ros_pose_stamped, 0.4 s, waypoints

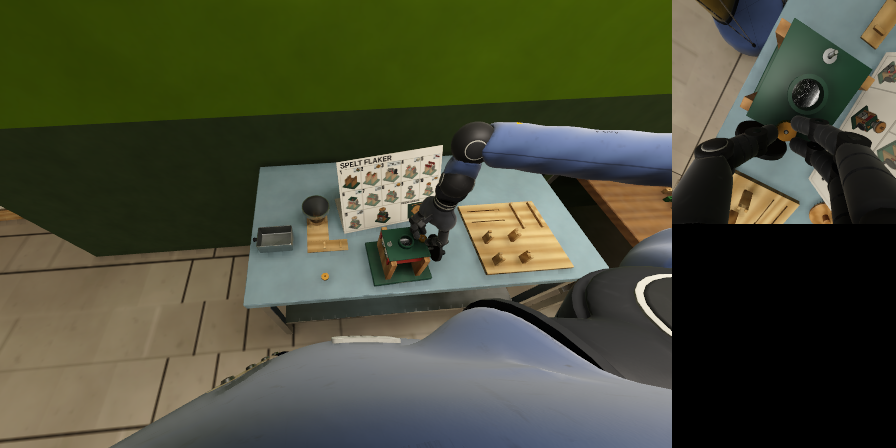R 467 -391 176, 0 -1 -100, 93 37 0, 15, tips 0 -19 177, 15 18 178, -15 18 178. Base. Camera 123 -23 888, 53 -11 -84, -20 -98 0
pose: {position: {x: 0.4665, y: -0.3906, z: 0.1756}, orientation: {x: 0.561, y: 0.828, z: -0.003, w: 0.002}}
gripper: {position: 0.0146}
thumb: {thumb_x: 0.0000, thumb_y: -0.0189, thumb_z: 0.1769}
index: {index_x: 0.0152, index_y: 0.0179, index_z: 0.1781}
middle: {middle_x: -0.0152, middle_y: 0.0185, middle_z: 0.1785}
base: {forward: 0.0000, left: 0.0000, turn_left: 0.000}

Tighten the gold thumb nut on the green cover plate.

pose: {position: {x: 0.4671, y: -0.3884, z: 0.1747}, orientation: {x: 0.742, y: 0.671, z: 0.000, w: 0.001}}
gripper: {position: 0.0112}
thumb: {thumb_x: 0.0000, thumb_y: -0.0172, thumb_z: 0.1755}
index: {index_x: 0.0152, index_y: 0.0170, index_z: 0.1774}
middle: {middle_x: -0.0152, middle_y: 0.0167, middle_z: 0.1777}
base: {forward: 0.0004, left: 0.0000, turn_left: 0.000}
